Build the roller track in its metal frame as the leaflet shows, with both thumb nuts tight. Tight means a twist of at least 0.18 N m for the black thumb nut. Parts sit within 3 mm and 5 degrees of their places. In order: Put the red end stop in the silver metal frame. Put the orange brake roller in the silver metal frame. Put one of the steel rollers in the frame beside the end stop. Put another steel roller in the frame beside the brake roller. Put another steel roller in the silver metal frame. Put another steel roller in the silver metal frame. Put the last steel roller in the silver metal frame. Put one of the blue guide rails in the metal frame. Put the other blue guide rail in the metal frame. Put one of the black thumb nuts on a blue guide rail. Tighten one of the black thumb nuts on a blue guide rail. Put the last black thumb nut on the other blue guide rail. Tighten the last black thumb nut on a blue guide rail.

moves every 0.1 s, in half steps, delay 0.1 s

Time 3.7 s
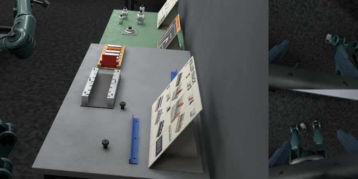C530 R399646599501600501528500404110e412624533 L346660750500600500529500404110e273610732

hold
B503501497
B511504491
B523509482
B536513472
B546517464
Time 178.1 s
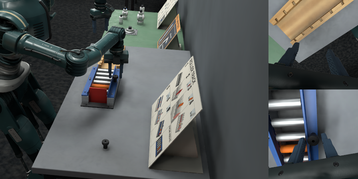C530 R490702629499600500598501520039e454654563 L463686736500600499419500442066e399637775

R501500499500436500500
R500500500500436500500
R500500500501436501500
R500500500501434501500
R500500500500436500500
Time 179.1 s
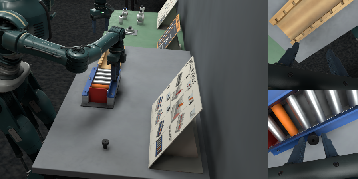C530 R490702629498600499520501598039e454650563 L463686736500600499419500442066e399637775

R500500500500436500500
R500500500500436500500
R501500499501436501500
R500500500501436501500
R500500500500436500500
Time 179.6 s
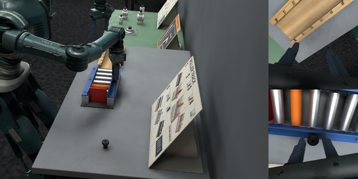C530 R489702629499600499463501593039e455649563 L463686736500600499419500442066e399637775

R500500500500436500500
R500500500500434500500
R500500500500436500500
R500500500500436500500
R500500500501436501500
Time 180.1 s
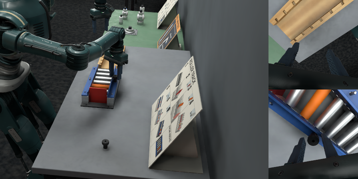C530 R489702629500600498418501557039e455648563 L463686736500600499419500442066e399637775

R500500500501436501500
R500500500500434500500
R500500500500448500500
R501500501500474500500
hold
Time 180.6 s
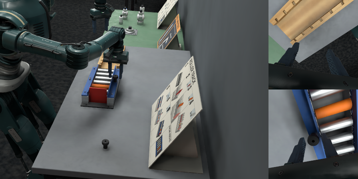C530 R489702629500600498400500509039e455647562 L463686736500600499419500442066e399637775

hold
hold
hold
R499500499
hold
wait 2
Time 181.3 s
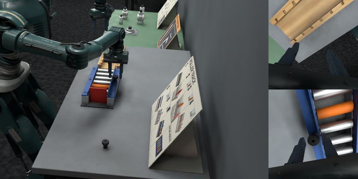C530 R489702629500600498400500509039e455647562 L463686736500600499419500442066e399637775

R500500500500500500496
hold
R500500500500500500496
R500500500500500500496
hold
R500500500500500500496
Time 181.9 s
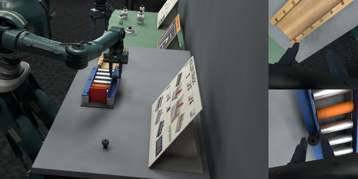C530 R489702629500600498400500509031e455647562 L463686736500600499419500442066e399637775

hold
R500500500500500500496
hold
R500500500500500500496
hold
R500500500500500500496
hold
hold
R500500500500500500505
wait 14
R500500500500518500500
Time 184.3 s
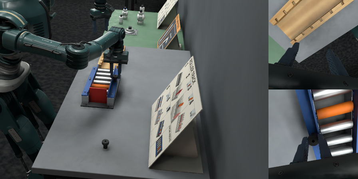C530 R489702629500600498400500509024e455647562 L463686736500600499419500442066e399637775

R500500500500550500500
R500500500500574500500
R500500500500582500500
R501500501500582500500
R501500501499582499500
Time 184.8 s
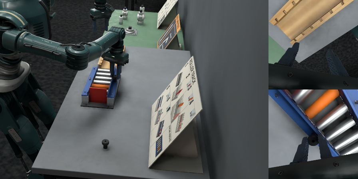C530 R489702629499600499423500563024e455648562 L463686736501600499419500442066e399637775

R501500501499584499500
R500500500499584499500
R500500500499584499500
R500500500499582499500
R500500500499584499500
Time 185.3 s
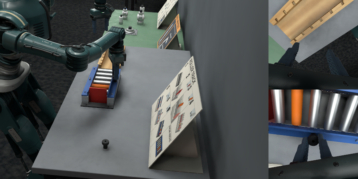C530 R489702629498600499486501599024e454650563 L463686736500600499419500442066e399637775

R500500500499584499500
R500500500499584499500
R500500500499582499500
R500500500500582500500
R500500500500584500500
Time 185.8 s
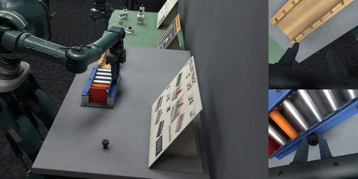C530 R490702629499600500557501582024e454651563 L463686736500600499419500442066e399637775

R500500500500584500500
R500500500500584500500
R500500500500582500500
R500500500500582500500
R500500500500582500500
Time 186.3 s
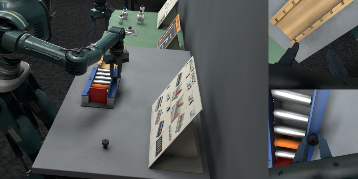C530 R490702629499600501598501521024e454654563 L463686736500600499419500442066e399637775

R500500500500566500500
R500500500500534500500
hold
hold
R500500500500500500515
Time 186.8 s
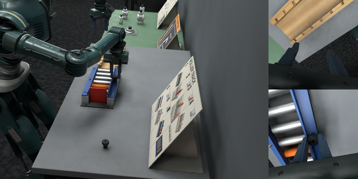C530 R490702629499600501600501491024e454655563 L463686736500600499419500442066e399637775

hold
hold
hold
hold
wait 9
R500500500500486500500
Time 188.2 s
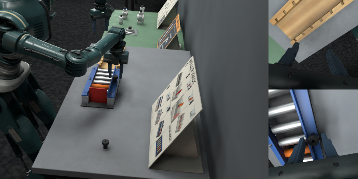C530 R490702629499600501600501491039e454655563 L463686736500600499419500442066e399637775

R500500500500462500500
R500500500500442500500
R500500500500436500500
R500500500500436500500
R501500499500436500500
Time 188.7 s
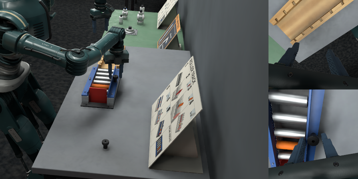C530 R490702629499600501593501537039e454653563 L463686736500600499419500442066e399637775

R500500500501436501500
R499500499501436501500
R499500499500436500500
R500500500500436500500
R501500501500436500500
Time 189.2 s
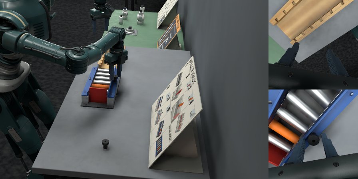C530 R490702629498600500558501582039e454651563 L463686736500600499419500442066e399637775

R501500501500434500500
R500500500500434500500
R500500500500436500500
R500500500500436500500
R500500500500436500500
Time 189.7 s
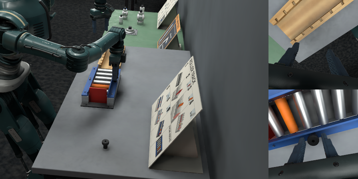C530 R490702629498600499502501600039e455650563 L463686736500600499419500442066e399637775

R500500500501436501500
R499500499501436501500
R499500499500436500500
R500500500500436500500
R501500501500436500500
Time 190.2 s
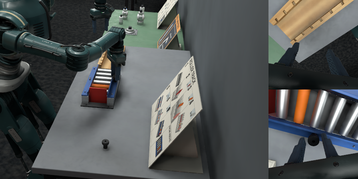C530 R489702629499600498447501585039e455648563 L463686736500600499419500442066e399637775

R501500501500436500500
R500500500500436500500
R500498500501434501500
R500500500501436501500
R500500500500436500500
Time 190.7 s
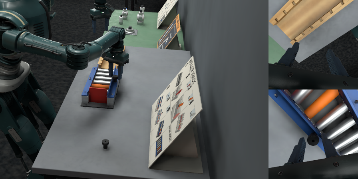C530 R489702629499600498409500542039e455647563 L463686736500600499419500442066e399637775

R499500499500436500500
R500498500500450500500
R500500500500474500500
hold
hold
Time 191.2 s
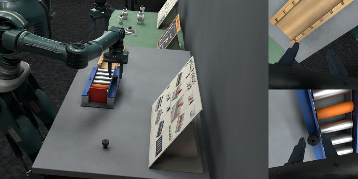C530 R489702629500600498400500508039e455647563 L463686736500600499419500442066e399637775

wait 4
R501500501500500500496
hold
R500500500500500500496
R500500500500500500496
R500500500500500500496
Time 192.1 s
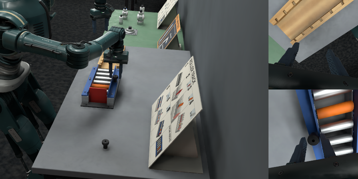C530 R489702629500600498400500509031e455647563 L463686736500600499419500442066e399637775

R500500500500500500496
R500500500500500500496
R500500500500500500496
R500500500500500500496
R500500500500500500496
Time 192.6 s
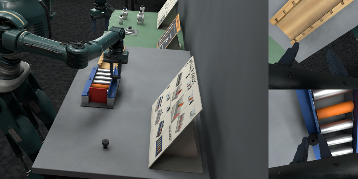C530 R489702629500600498400500509024e455647563 L463686736500600499419500442066e399637775

hold
R500500500500500500496
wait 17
R500500500500518500500
R500500500500550500500
R500500500500574500500
R500500500500582500500
R500500500500584500500
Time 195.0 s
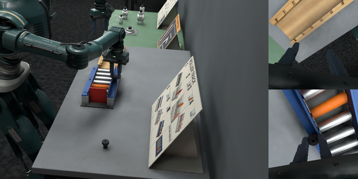C530 R489702629499600498410500544024e455647563 L463686736500600499419500442066e399637775

R500500500500584500500
R500500500499582499500
R500500500499584499500
R500500500499584499500
R500500500500584500500
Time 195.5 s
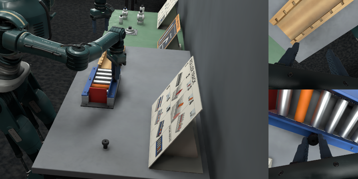C530 R489702629498600499465501594024e455649563 L463686736500600499419500442066e399637775

R500500500500582500500
R500500500499582499500
R500500500499582499500
R500500500500584500500
R500500500500584500500
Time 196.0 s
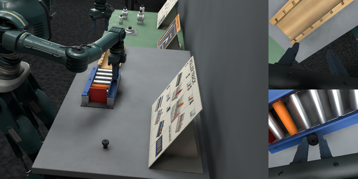C530 R490702629498600500538501593024e454651563 L463686736500600499419500442066e399637775

R500500500500582500500
R500500500500584500500
R500500500499584499500
R500500500499582499500
R500500500500582500500
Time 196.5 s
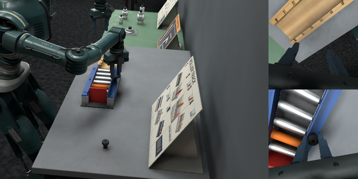C530 R490702629499600501591501542024e454653563 L463686736500600499419500442066e399637775

R500500500500584500500
R500500500500566500500
R500500500500534500500
hold
hold
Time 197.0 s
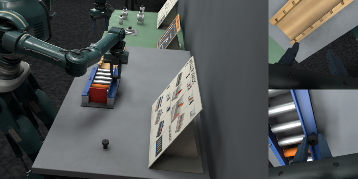C530 R490702628499600501600501491024e454654563 L463686736500600499419500442066e399637775

R500500500500500500515
hold
hold
hold
hold
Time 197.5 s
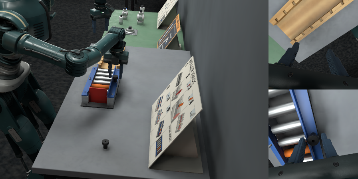C530 R490702628499600501600501491039e454654563 L463686736500600499419500442066e399637775

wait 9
R500500500500486500500
R500500500500462500500
R500500500500442500500
R500500500500436500500
R500500500500436500500
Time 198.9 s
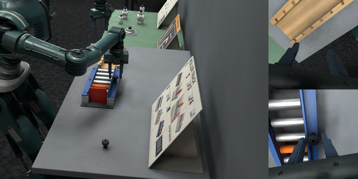C530 R490702629499600501597501526039e454653563 L463686736500600499419500442066e399637775

R500500500500436500500
R500500500501436501500
R500500500501436501500
R500500500500434500500
R500500500500434500500
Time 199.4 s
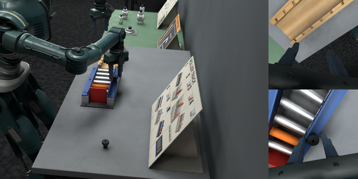C530 R490703629498600501571501571039e454652563 L463686736500600499419500442066e399637775

R499500501500436500500
R500500500500436500500
R500500500500436500500
R500500500500436500500
R500500500500436500500
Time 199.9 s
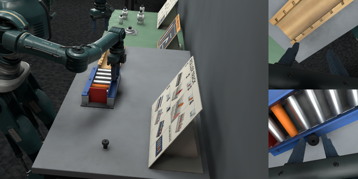C530 R490703629498600499520501598039e454650563 L463686736500600499419500442066e399637775

R500500500500436500500
R500500500501436501500
R500500500501436501500
R500500500500436500500
R500500500500436500500
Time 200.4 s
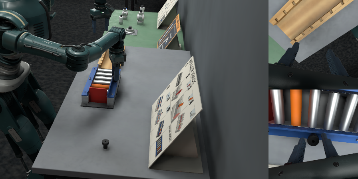C530 R489703629498600499463501593039e455649563 L463686736500600499419500442066e399637775

R501500501500436500500
R500500500500436500500
R500500500500436500500
R500500500500434500500
R500500500501436501500
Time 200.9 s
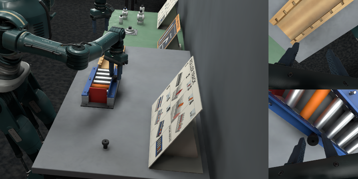C530 R489703629499600498418501558039e455647563 L463686736500600499419500442066e399637775

R500498500501436501500
R501498499500436500500
R500500500500448500500
hold
R500500500
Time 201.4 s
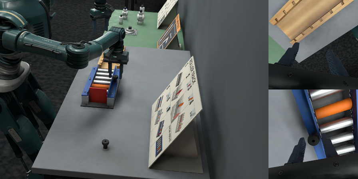C530 R489702629500600498400500510039e455646563 L463686736500600499419500442066e399637775

R500500500500500500500
hold
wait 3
R500500500500500500496
hold
R500500500500500500496
